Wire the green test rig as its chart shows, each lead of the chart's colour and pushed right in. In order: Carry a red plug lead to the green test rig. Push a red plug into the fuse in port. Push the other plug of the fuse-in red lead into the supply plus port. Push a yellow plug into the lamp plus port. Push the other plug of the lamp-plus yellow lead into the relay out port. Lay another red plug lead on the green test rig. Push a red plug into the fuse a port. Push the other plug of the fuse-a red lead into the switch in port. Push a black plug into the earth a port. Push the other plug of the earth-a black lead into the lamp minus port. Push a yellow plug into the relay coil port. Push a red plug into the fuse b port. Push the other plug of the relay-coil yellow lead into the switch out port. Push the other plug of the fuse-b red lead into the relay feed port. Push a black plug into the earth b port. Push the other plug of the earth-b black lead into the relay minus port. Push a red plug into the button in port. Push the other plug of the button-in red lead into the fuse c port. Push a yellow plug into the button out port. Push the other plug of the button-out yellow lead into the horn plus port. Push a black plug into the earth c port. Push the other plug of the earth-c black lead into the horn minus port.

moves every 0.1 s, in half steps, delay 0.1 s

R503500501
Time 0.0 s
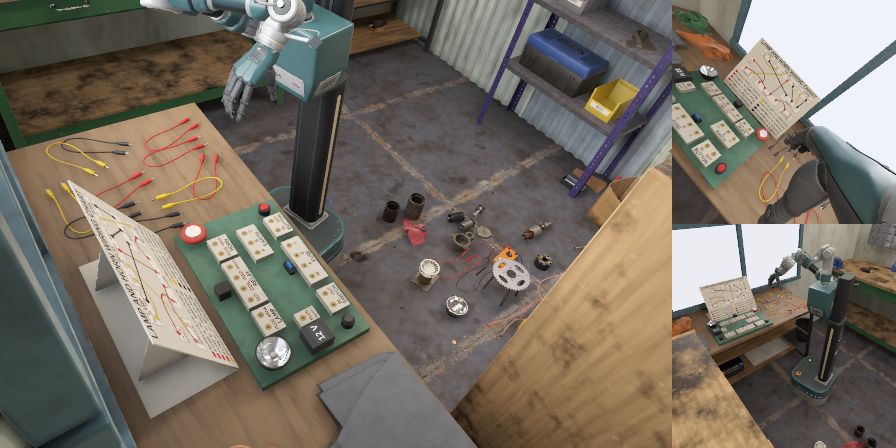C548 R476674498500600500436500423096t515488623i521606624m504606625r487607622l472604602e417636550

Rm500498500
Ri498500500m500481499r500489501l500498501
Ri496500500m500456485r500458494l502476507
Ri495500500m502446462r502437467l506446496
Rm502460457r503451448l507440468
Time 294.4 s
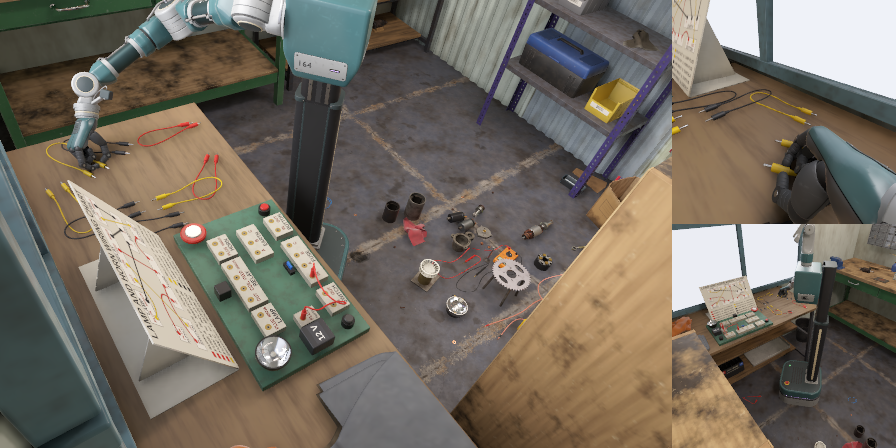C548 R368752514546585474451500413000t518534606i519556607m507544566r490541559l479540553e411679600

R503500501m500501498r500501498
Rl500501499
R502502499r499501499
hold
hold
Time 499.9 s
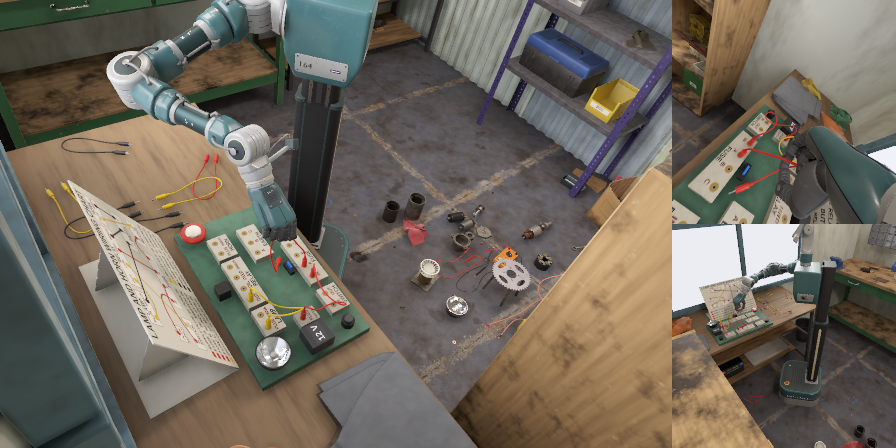C548 R496712433501600500563500422000t517542607i520551608m506545563r490543556l478542551e411664496

R494492508501508502500
R497492510500508500500
R497492510500508500500
R495492510500510500500
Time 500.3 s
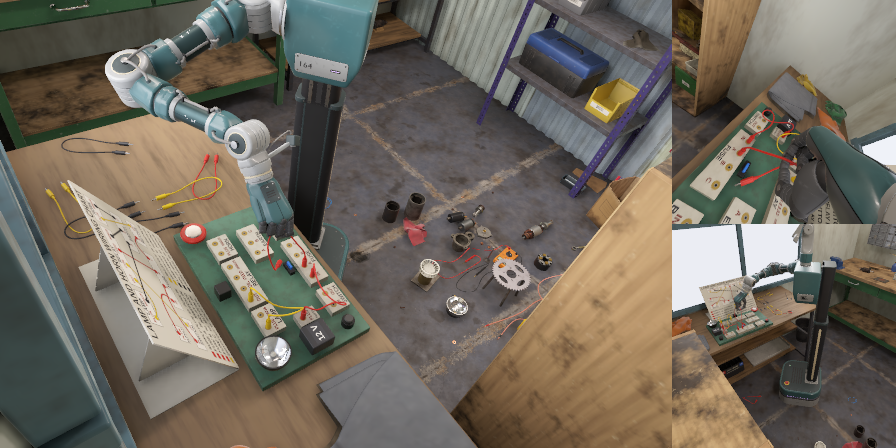C548 R495711434501600500558500419000t517542607i520551608m506545563r490543556l478542551e410664497

R495492510500510500500
R494492508500510500500
R494492508500508500500
R494490508500508500500
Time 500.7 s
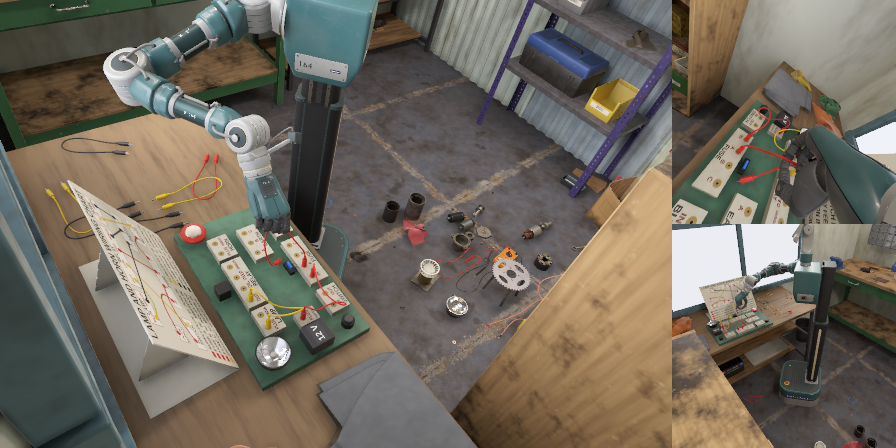C548 R493709436501600500552500415000t517542607i520551608m506545563r490543556l478542551e409664499

R496490508500508500500
R496490508501506502500
R497492510501506502500
R497492510500506500500
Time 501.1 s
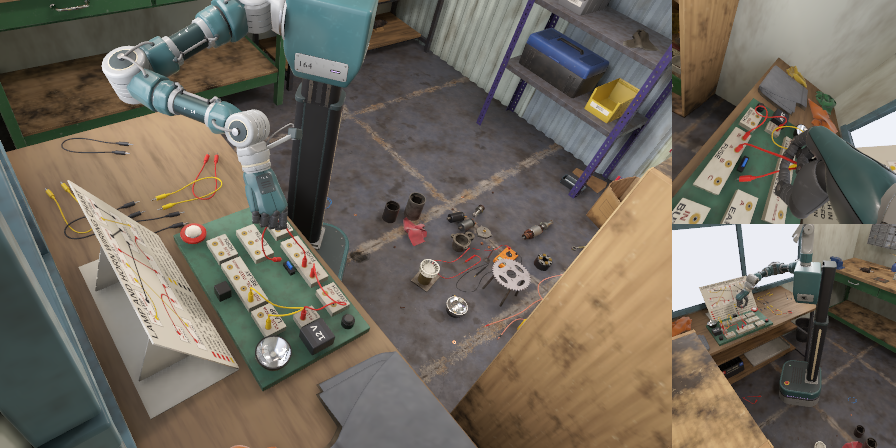C548 R492708437500600500548500412000t517542607i520551608m506545563r490543556l478542551e408663499

R495494510500506500500
R494494508500506500500e491492505
R496494508
R499494504500502500500
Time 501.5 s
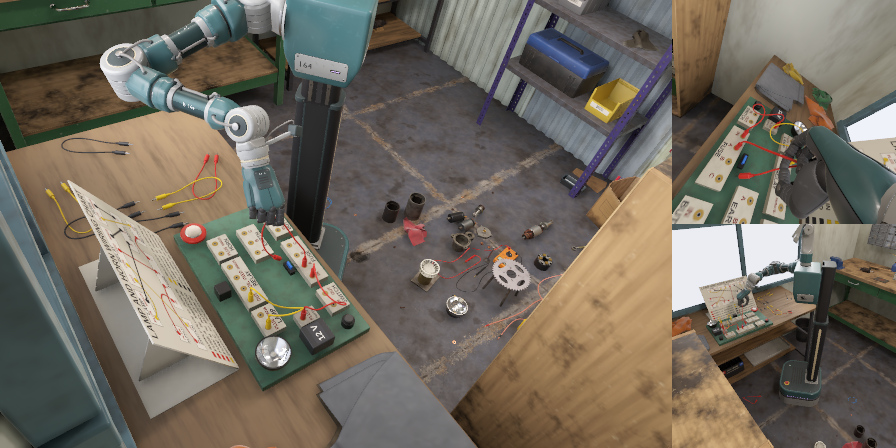C548 R490707439500600500544500410000t517542607i520551608m506545563r490543556l478542551e407662500

hold
hold
hold
R503500501
hold
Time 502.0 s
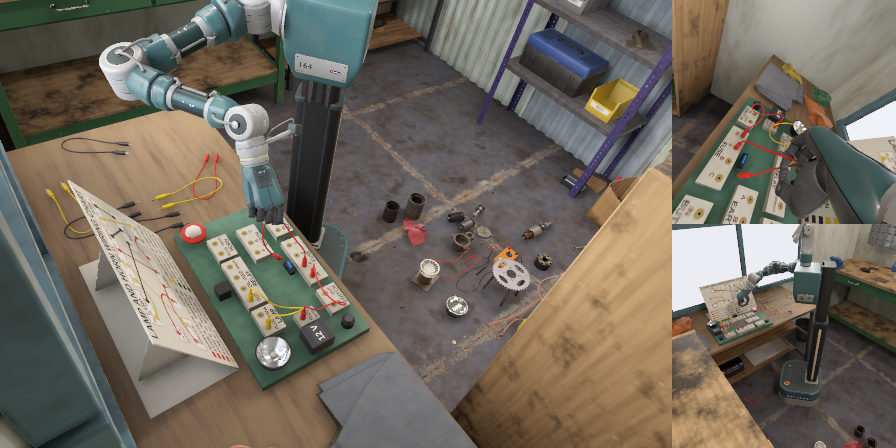C548 R490706439501600500544500410000t517542607i520551608m506545563r490543556l478542551e406662500

R500496506500504500500
R499494509500506500500
R497492510498506501500
R494492508500506500500
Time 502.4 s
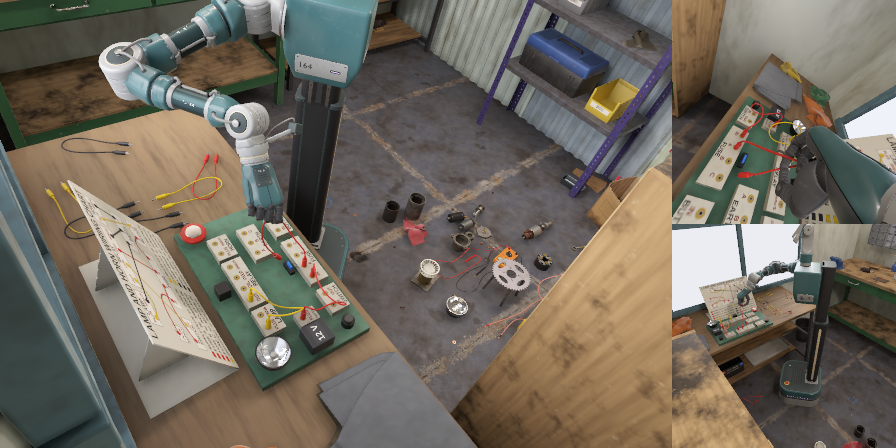C548 R490706440501600500542500409000t517542607i520551608m506545563r490543556l478542551e406662501

R494492508500506500500
R495492510500506500500
R495490510500506500500
R494490508500506500500
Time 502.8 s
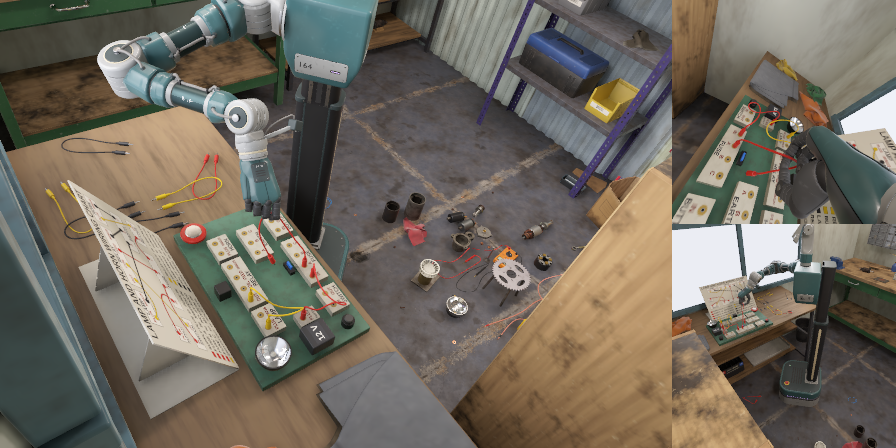C548 R489704441501600500538500407000t517542607i520551608m506545563r490543556l478542551e405661502

R494492508500506500500
R495492510500506500500
R495490510500506500500
R495490510500506500500
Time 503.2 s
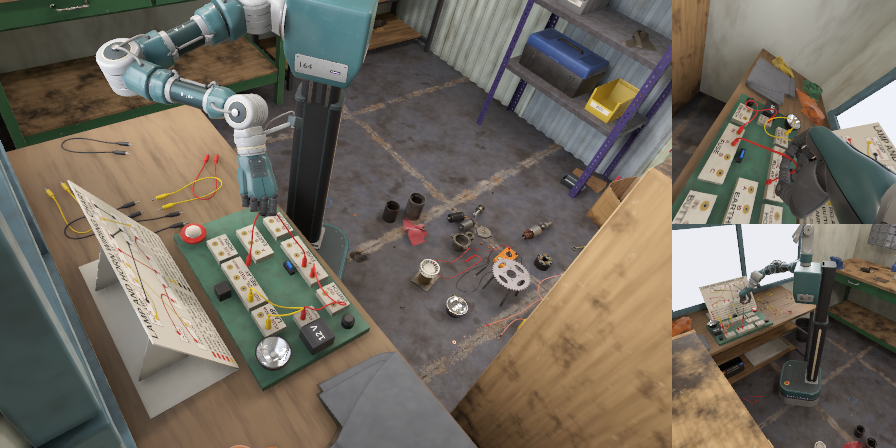C548 R487703443501600500533500406000t517542607i520551608m506545563r490543556l478542551e404661503

R494490508498506501500
R494490508498506501500
R496492508500506500500
R497492510500506500500
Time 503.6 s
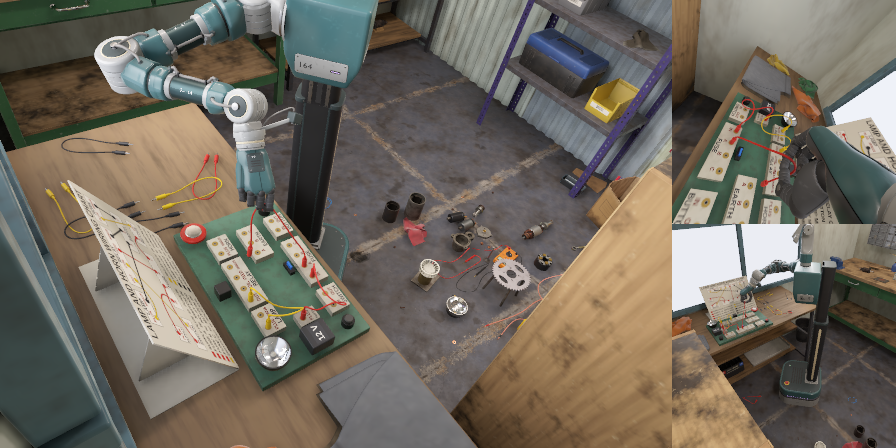C548 R485701444501600500530499405000t517542607i520551608m506545563r490543556l478542551e403660504

R497492510500508500500
R497492510500506500500
R496494508500506500500
R495494510500506500500
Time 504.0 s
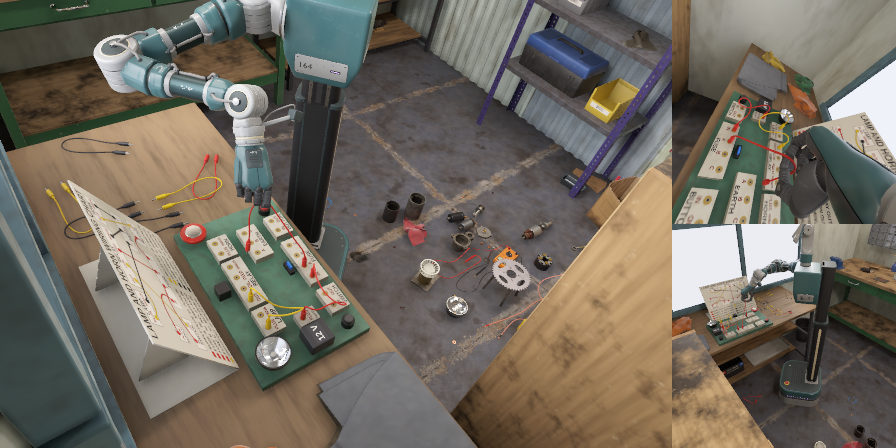C548 R485700446501600500525500403000t517542607i520551608m506545563r490543556l478542551e403660505

R493492511500506500500
R495490510500506500500
R494488508500506500500
R496490508500506500500
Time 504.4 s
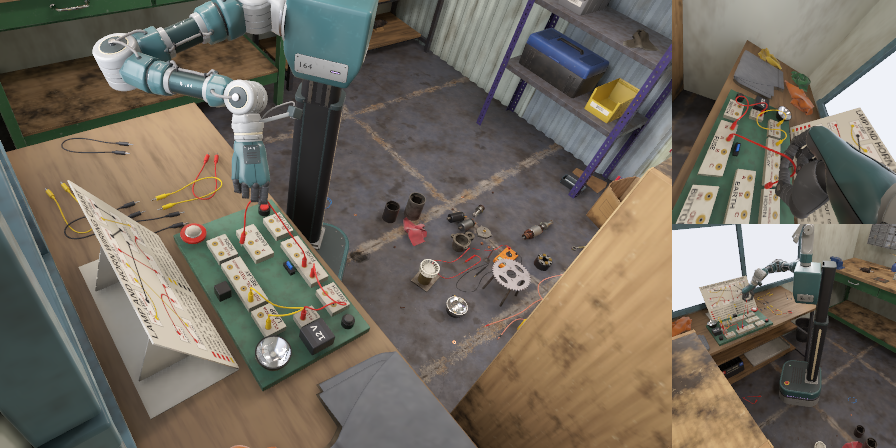C548 R483699447501600500521500402000t517542607i520551608m506545563r490543556l478542551e402659506

hold
hold
hold
hold
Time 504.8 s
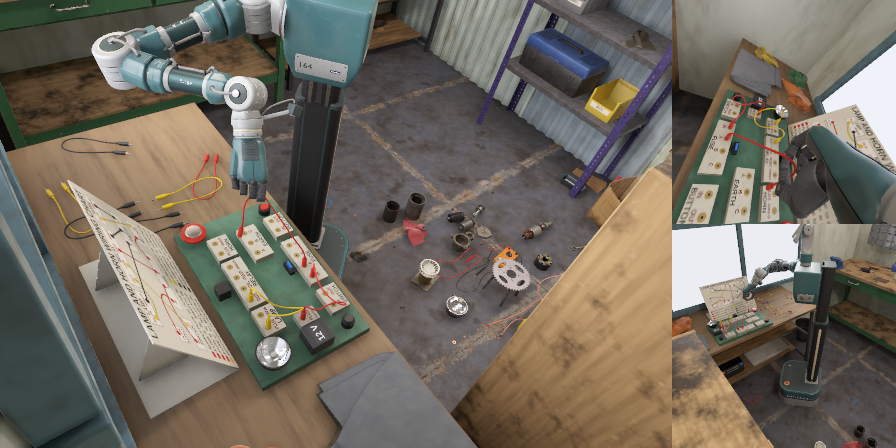C548 R482698448501600500519500402000t517542607i520551608m506545563r490543556l478542551e401659506

hold
hold
hold
hold
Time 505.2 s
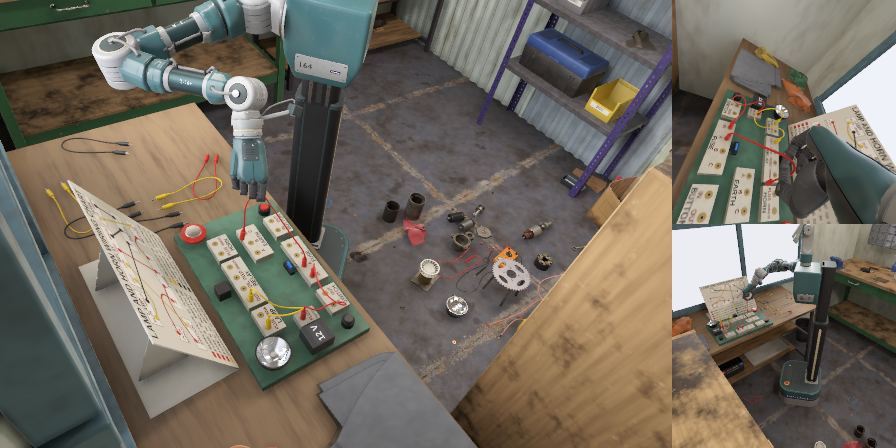C548 R482698448501600500519500402000t517542607i520551608m506545563r490543556l478542551e401659506

hold
hold
hold
hold
